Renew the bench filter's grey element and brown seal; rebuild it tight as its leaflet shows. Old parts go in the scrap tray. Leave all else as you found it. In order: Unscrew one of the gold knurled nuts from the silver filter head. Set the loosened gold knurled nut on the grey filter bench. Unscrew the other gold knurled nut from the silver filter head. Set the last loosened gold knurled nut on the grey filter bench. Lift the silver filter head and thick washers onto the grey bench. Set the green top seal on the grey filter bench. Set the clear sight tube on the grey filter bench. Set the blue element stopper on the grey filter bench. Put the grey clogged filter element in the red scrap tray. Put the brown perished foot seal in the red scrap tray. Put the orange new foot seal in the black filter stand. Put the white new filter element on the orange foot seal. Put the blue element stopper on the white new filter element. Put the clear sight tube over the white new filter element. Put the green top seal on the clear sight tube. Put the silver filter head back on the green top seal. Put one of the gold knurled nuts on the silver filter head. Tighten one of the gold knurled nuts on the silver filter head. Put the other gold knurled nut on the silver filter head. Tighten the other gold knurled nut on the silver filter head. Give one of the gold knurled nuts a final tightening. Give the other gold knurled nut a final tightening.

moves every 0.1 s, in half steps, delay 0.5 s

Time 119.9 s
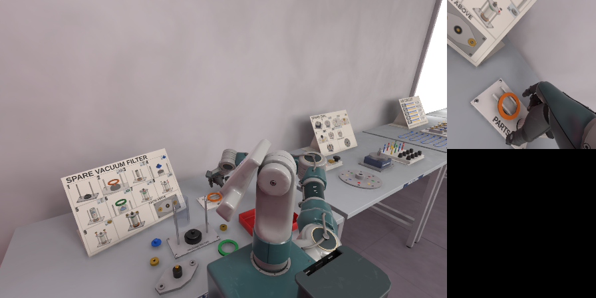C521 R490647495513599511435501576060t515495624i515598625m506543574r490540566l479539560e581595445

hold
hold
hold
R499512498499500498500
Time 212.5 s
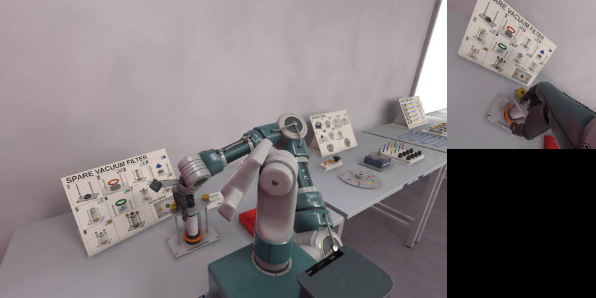C521 R463618411499600500452499588026t515517625i515571624m506543574r490540566l479539559e550555426

R561500503i498510501
R557502482i496499500
R532500460i497488500
R488498460i499486500
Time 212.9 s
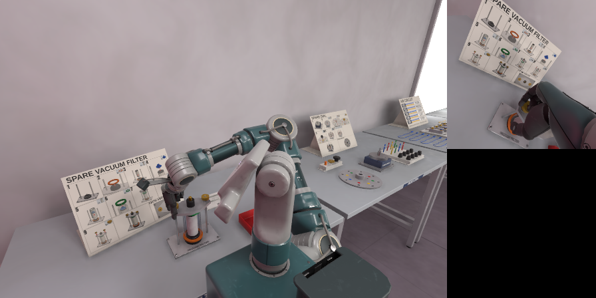C521 R455618415499600500451500587024t515517625i518568624m506544574r490540566l479539559e543556426

R454500476i500490499
R442502502i501495499
R451504524i500502500
R481504537i500507501e500510508
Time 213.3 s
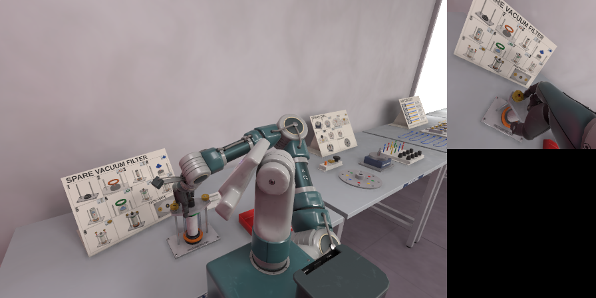C521 R465619415499600500452500588033t515517625i514587626m506544574r490540566l479539559e552556428

R515504537i499510502e526506511
R543502521i499511502
R561500503i497510501
R557502482
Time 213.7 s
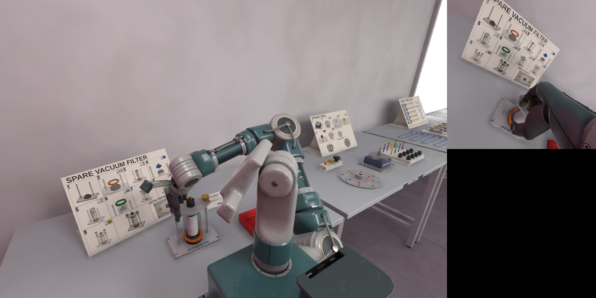C521 R457618412500600500451500587023t515517625i515567624m506543574r490540566l479539559e545555426

R530500460i498488500
R486500460i500488500
R454500476i500492499
R444502501i501496499
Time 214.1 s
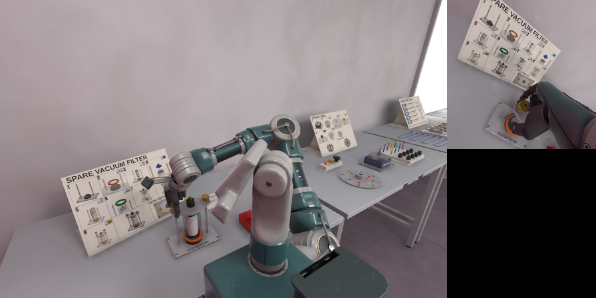C521 R459619417500600500451500587033t515517625i517587626m506544574r490540566l479539559e547557427

R451504526i500503500e471508502
R482504538i500507501
R513502538i499510502
R542502521i499511501
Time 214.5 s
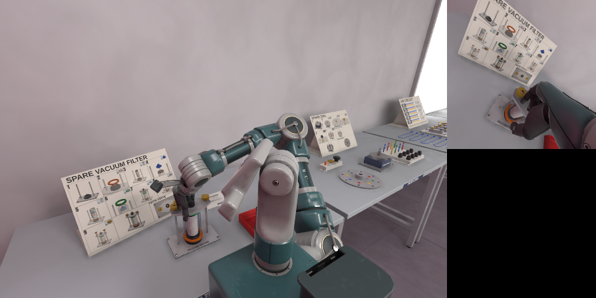C521 R464618411499600500452499588027t515517625i514574625m506543574r490540566l479539559e550555426

R561502503i497509501
R556500478
R528498459i498489500
R487500462i500489500
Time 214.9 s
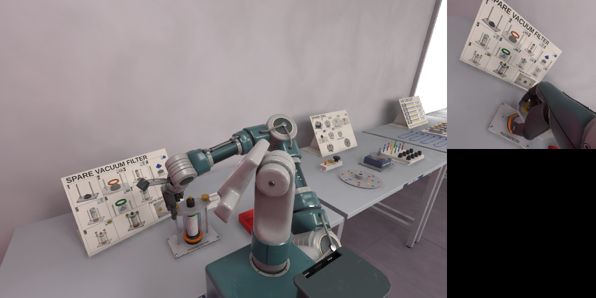C521 R455619415500600500451500587024t515517625i517569624m506543574r490540566l479539559e543556426

R456502477i501492500e456494485
R444502501i501496500e458502491
R449504525i501503500e471510502
R480504539i500507500
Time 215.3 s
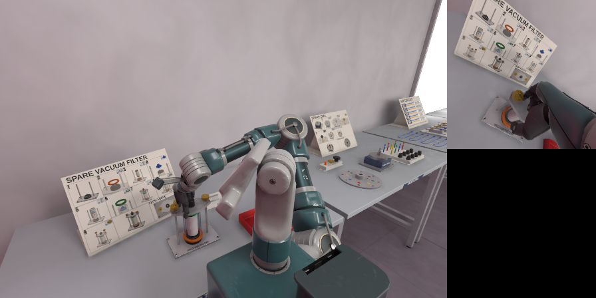C521 R465619415499600500452500588032t515517625i513585626m506544574r490540566l479539559e552556428

R515502537i500509501
R543500519i499509501
R561500501i498505500
R551500490
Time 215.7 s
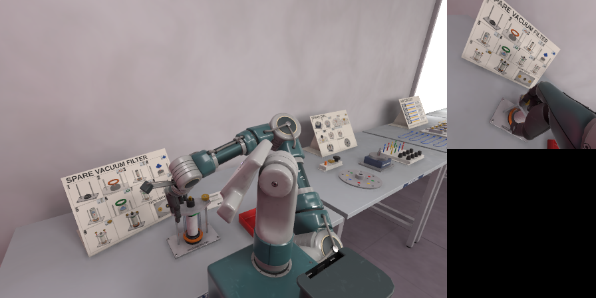C521 R457619411500600500451500587024t515517625i515568625m506543574r490540566l479539559e545555425

Ri498488500
Ri500490500
Ri500493500
Ri501494500
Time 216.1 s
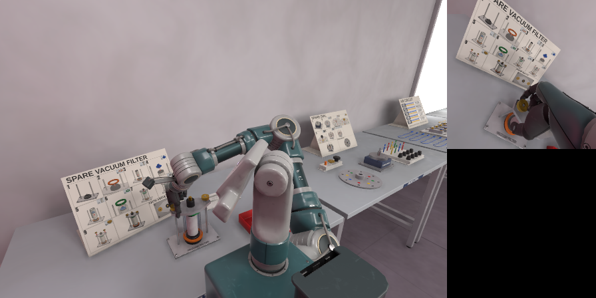C521 R459619417500600500451500587033t515517625i517587626m506544574r490540566l479539559e547557428

hold
hold
R499500482
R497502468
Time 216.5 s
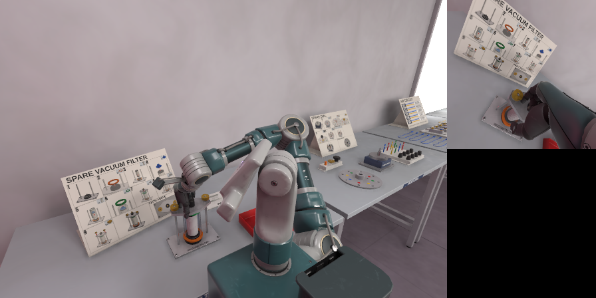C521 R465619416500600500452500588029t515517625i514578625m506543574r490540566l479539559e552557428

R480502468i501500500
R457502479
R447502503i501504500e459502493
R453504526i501508501e473508501
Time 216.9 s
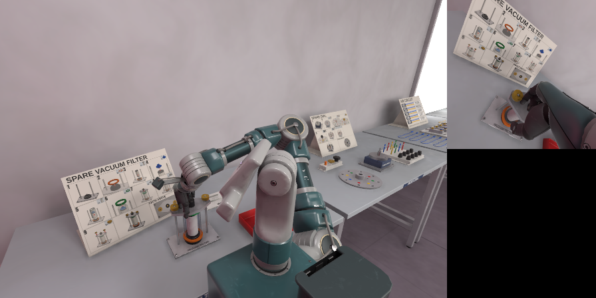C521 R465619416500600500452500588027t515517625i514574625m506543574r490540566l479539559e552557428

R484504538i500510501e501510512
R516500535e528510517
R519496530i499502500e527508513
R503494530
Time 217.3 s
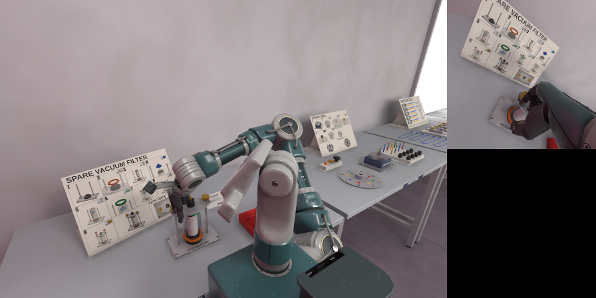C521 R459619411500600500452500587024t515517625i515568625m506543574r490540566l479539559e546555426

R492484521i499497500
R491470507500498500500
R497454497500488500500
R503446495500478500500
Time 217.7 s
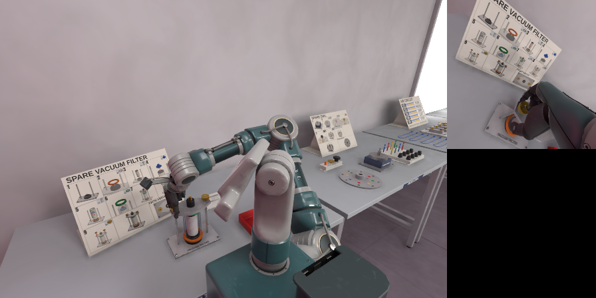C521 R457620418500600500451500587030t515517625i516580626m506544574r490540566l479539559e545557427

R506444492500472500500
R505448490502468499500
R503456489500470500500e526502503
R502466491501474502500
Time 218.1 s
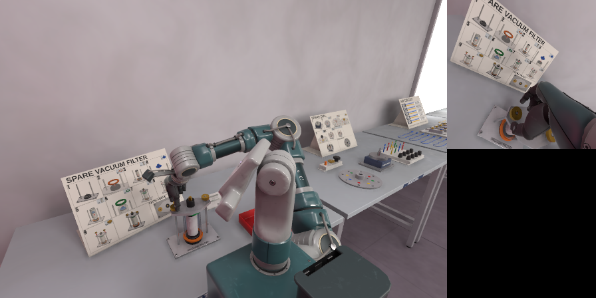C521 R456615422500600500450500587028t515517625i515577626m506544574r490540566l479539559e547558428

R502484493500480500500
R499502496500482500500
R498522499500478500500
R498536501500474500500
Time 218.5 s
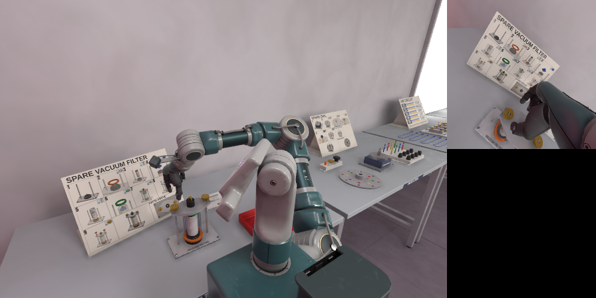C521 R458604421500600500433500574028t515517625i515577626m506544574r490540566l479539559e553558429

R498546501500472500500
R498550501501472502500
R498550499500476500500
R498544499500484500500e507526517
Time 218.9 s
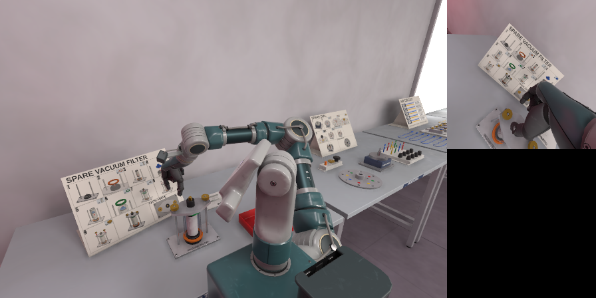C521 R458602420500600500422500563028t515517625i515577626m506544574r490540566l479539559e556559431

R499534496500492500500e505514509
R499524496
R499514498
R499508498
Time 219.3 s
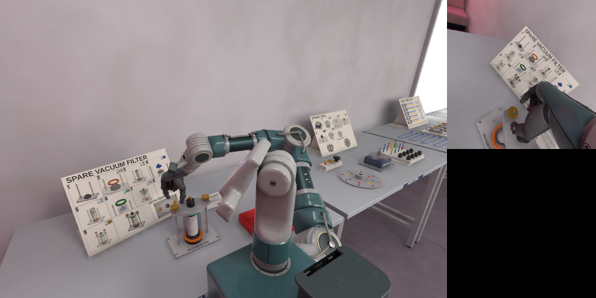C521 R457612421500600500411500546028t515517625i515577626m506544574r490540566l479539559e558567436

hold
hold
hold
Rt500505500i500495500
